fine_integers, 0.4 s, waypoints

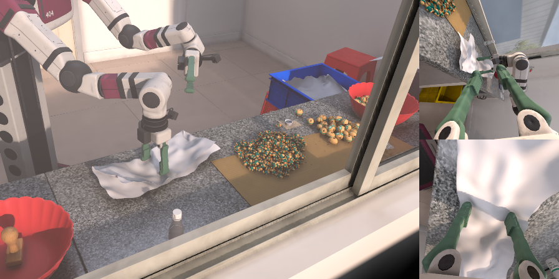R 551 -310 768, 0 0 -100, 84 -54 0, 68. L 576 -59 899, 22 -95 -21, 5 -20 98, 30. Camera 845 -1125 1433, -15 82 -56, 97 23 8
55052,-31027,76808,-27561,-15045,10,6761,57568,-5900,89912,17706,2042,1657,2974

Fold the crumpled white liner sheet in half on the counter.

53430,-32508,76451,-27904,-14527,109,6757,57587,-5931,89893,17708,2042,1652,2973
